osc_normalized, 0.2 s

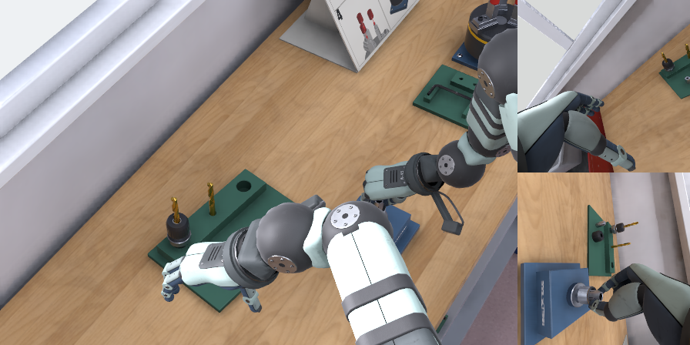R 392 -410 100, 13 -35 -93, 96 30 3, 5, tips 13 28 104, 13 53 105, 5 38 53, -8 36 47. L 509 -18 347, 0 0 -100, -100 0 0, 81, tips 13 10 103, 18 -89 104, 3 -89 105, -11 -90 102. Base. Camera 258 470 1229, 23 -59 -77, -94 -35 -1

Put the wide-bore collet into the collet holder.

[0.000, 0.000, 0.000, 0.000, 0.000, 0.000, 0.86, 0.000, -0.035, 0.009, -0.004, 0.042, 0.010, 0.000, 0.000, 0.000, 0.000, 0.000, 0.000, 0.000, 0.000, 0.000, 0.000, 0.000, 0.000, -1.00, 0.000, 0.000, 0.000, 0.000, 0.000, 0.000, 0.000, 0.000, 0.000, 0.000, 0.000, 0.000, 0.000, 0.000, 0.000]
